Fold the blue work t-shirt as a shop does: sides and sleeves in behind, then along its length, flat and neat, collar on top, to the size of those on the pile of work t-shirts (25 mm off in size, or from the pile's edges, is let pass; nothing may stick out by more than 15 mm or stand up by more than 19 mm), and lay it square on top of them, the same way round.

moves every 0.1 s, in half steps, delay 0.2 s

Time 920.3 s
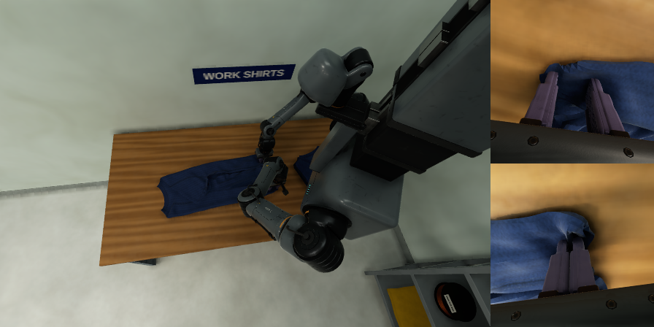C563 R555812414499600500597500526005e603697452 L570811370500600500403500474035e528710316

L498484496
L498484496
L498486496
L497490497499500503500
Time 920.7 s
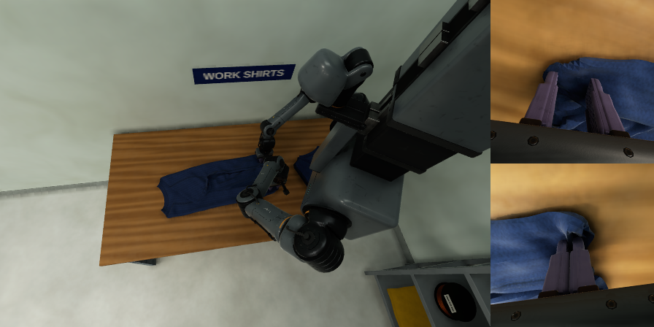C563 R555812414499600500597500526005e603697452 L570808369500600500403500474035e526710315

L497494497
L495496498500500500503
L488498496
L484500498
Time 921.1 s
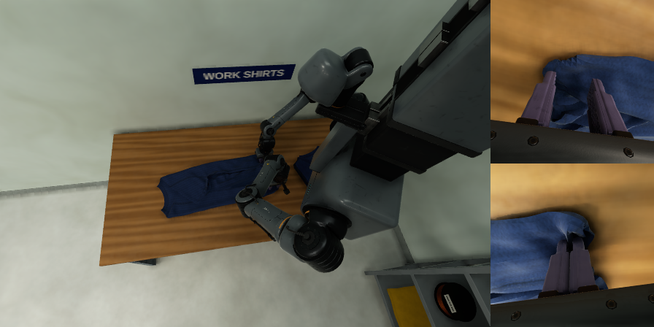C563 R555812414499600500597500526005e603697452 L570806369499600500403499474042e526709315

L490504497
L497506497
L499508498
L499512498
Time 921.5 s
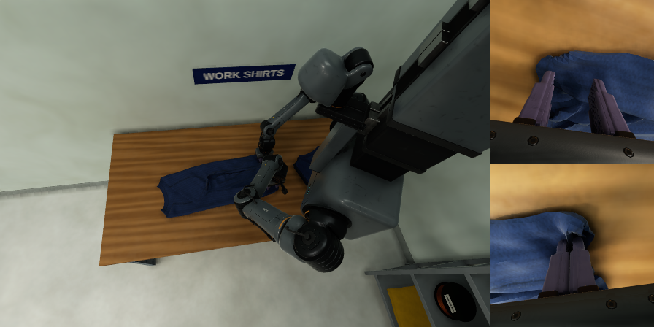C563 R555812414499600500597500526005e603697452 L567806369499600500403499474042e525709315

L501514497
L501516497
L499516498
L499516498e504500505
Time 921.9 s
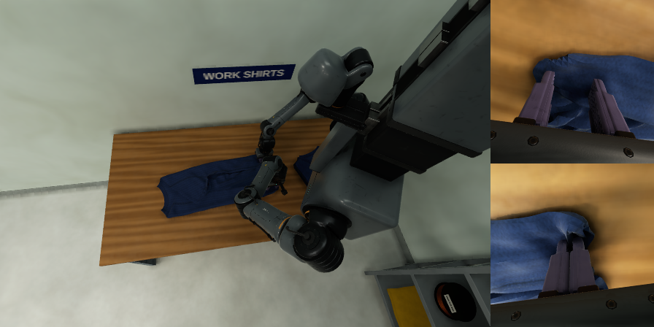C563 R555812414499600500597500526005e603697452 L567809369499600500403499474042e526710315

L499516498e504500505
L497514499e505502502
L498510496
hold
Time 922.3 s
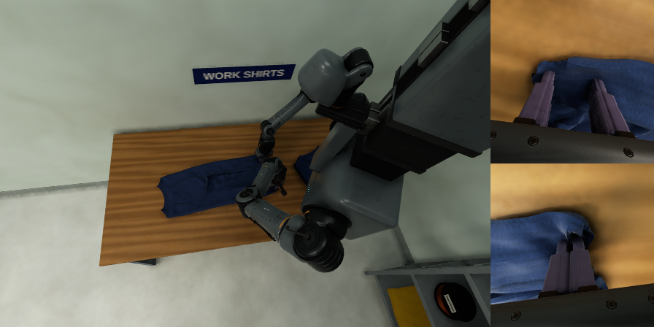C563 R555812414499600500597500526005e603697452 L567812369499600500403499475042e527710315

hold
hold
hold
L498510496500500500497
L497510497
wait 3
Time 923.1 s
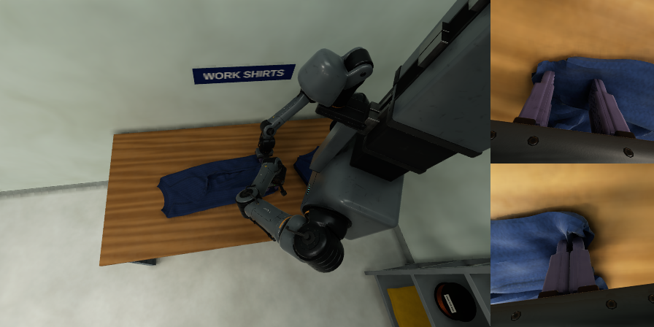C563 R555812414499600500597500526005e603697452 L567812369500600500403500475042e526710315

hold
L496512495501500502497
L496512495501500502497
hold
